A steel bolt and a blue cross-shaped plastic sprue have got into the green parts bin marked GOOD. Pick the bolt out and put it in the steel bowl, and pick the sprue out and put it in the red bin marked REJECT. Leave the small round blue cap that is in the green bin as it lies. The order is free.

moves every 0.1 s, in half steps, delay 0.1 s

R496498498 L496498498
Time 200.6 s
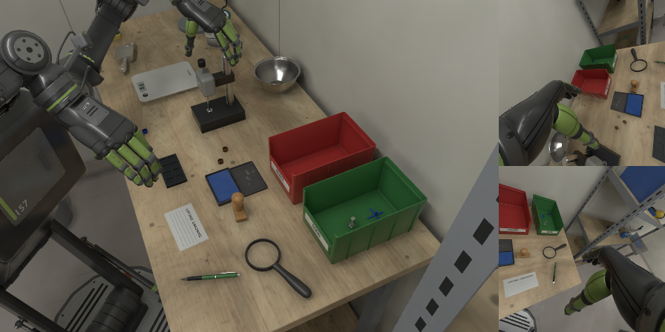C547 R440624369500600500593500463096t515488623i521606624m504606625r487607622l472604602e383581309 L469629458500600500407499537096t515512623i521394624m504394625r487393622l472396602e403619516

hold
Li501500500r500511501l500502501
Li502500500m501500500r500542494l502524507
L499496497i502500500m502500500r502563467l506554496
Lr503550448l507561468
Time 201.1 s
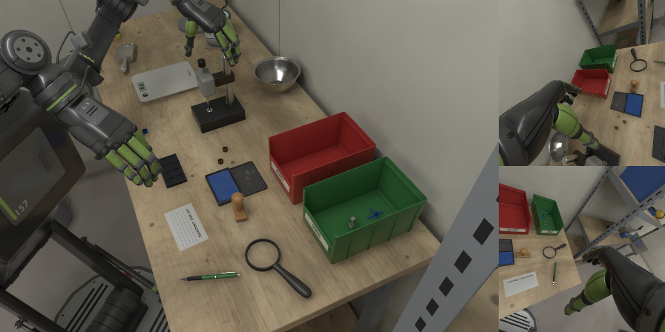C547 R439624369500600500593500463096t515488623i521606624m504606625r487607622l472604602e383581309 L469629458499600500407499537096t515512623i523395624m505394625r488438613l474424609e403619515

Ll505538455
Ll501511465
Ll500500486
Lr500500498l501500496
Lr500499496l501499497
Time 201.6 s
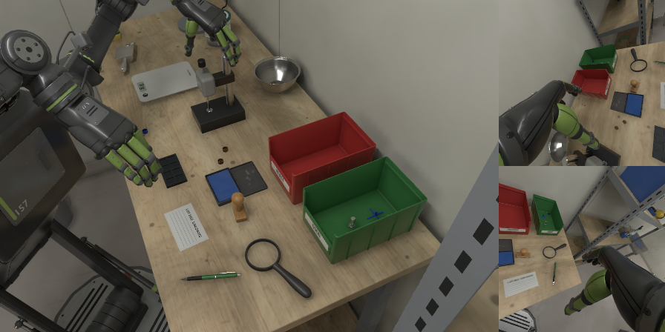C547 R439624369500600500593500463096t515488623i521606624m504606625r487607622l472604602e383581309 L469629458499600500407499537096t515512623i523394624m506394625r490460570l478462563e403619515

L497500501r500500498l501500498
L498504505498498499500r500500498l500499499
L500508509497496501500r500500498l500499499e498516505
L501510512497494501500e496514505
L501512512497494501500e499522506
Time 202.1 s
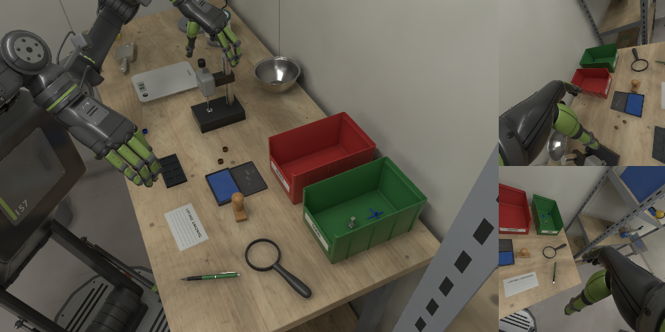C547 R440624369500600500593500463096t515488623i521606624m504606625r487607622l472604602e383581309 L469631460499600499406500534096t515512623i523394624m506394625r490460566l479461560e403622516

L501516512496494500500e501530507
L504518511496494500500e504532506
L506520507497494503500e509532504
L507522503497496503500e514536502
L508524497497496501500e515534500
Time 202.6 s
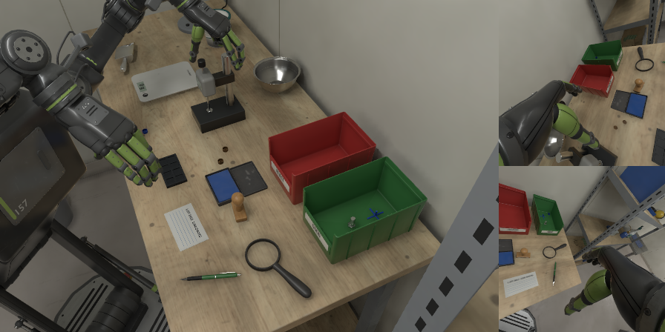C547 R439624369500600500593500463096t515488623i521606624m504606625r487607622l472604602e383581309 L471636462498600495404499530096t515512623i523394624m506394625r490460566l479461560e404628518

L508520491e518530499
L508518486e521524496
L508516482e524520495
L510514478e527518492
L510508476503502499500e529514489
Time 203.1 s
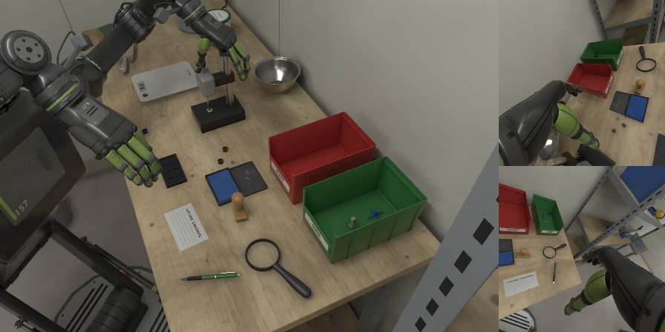C547 R439624369500600500593500463096t515488623i521606624m504606625r487607622l472604602e383581309 L474642459498600494404500528096t515512623i523394624m506394625r490460566l479461560e410636517

L509504475505502498500e527510488
L506502476505502498500e523506488
L505500478503502497500e521504487
Re501502503 L504498480503502497500e514496493
L503496484506502496500e512494492
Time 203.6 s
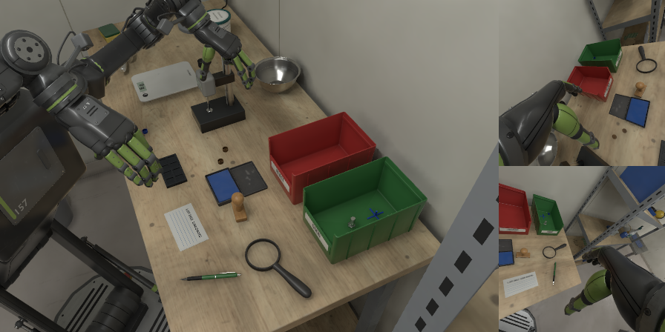C547 R440624369500600500593500463096t515488623i521606624m504606625r487607622l472604602e383581308 L476643453499600497405500530096t515512623i523394624m506394625r490460566l479461560e418639513

L501492487e508494492
L500494491e506494496
L498498495501500498500
L497498497
hold
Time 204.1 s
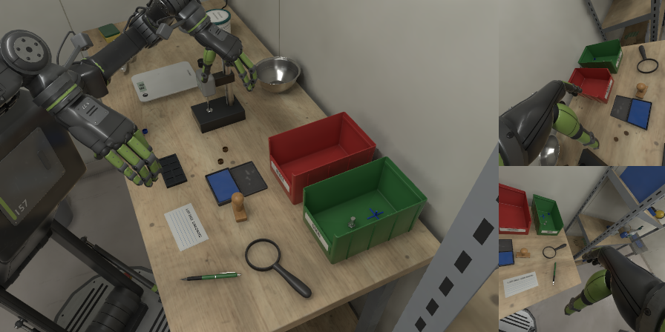C547 R440624369500600500593500463096t515488623i521606624m504606625r487607622l472604602e383581309 L477643451501600500405501531096t515512623i523394624m506394625r490460566l479461560e420638512

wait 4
L495496498
hold
L495496498
hold
hold
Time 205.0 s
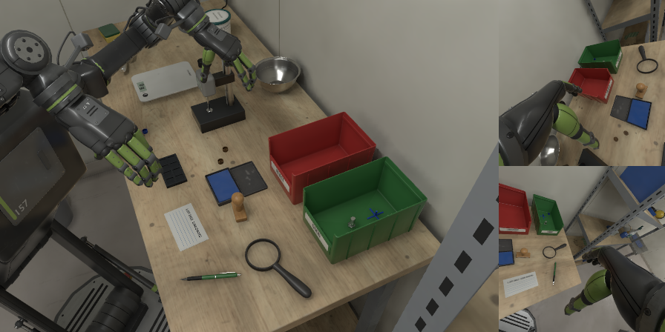C547 R440624369500600500593500463096t515488623i521606624m504606625r487607622l472604602e383581309 L477643451501600500405501531096t515512623i523394624m506394625r490460566l479461560e420638512

L522504479501496498500t500495501i500507501m500506500
L546514459501490498500t500488501i500515501m500512500
L566522444500486496500t500487501i501514501m500512500
L577524435500482496500t500487500i501511500m500512500e563498451
L580526433501482494500t500488500i500511500m500512500e566502444
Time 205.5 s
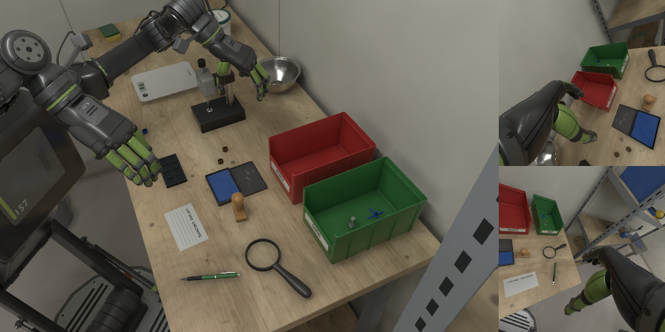C547 R440624369500600500593500463096t515488623i521606624m504606625r487607622l472604602e383581309 L491647440503600500402503521074t515498624i524411626m506408625r490460566l479461560e433638503

L580524433501482494500t500487500i500511500m500512500e565504437
L579528434501482494500t500487500i500511500m500512500
L579528434500482491500t500489500i500512500m500512500
L580530433500482491500t500490500i500506500m500512500
L580532433499482493500t500492500i500506500m500505500
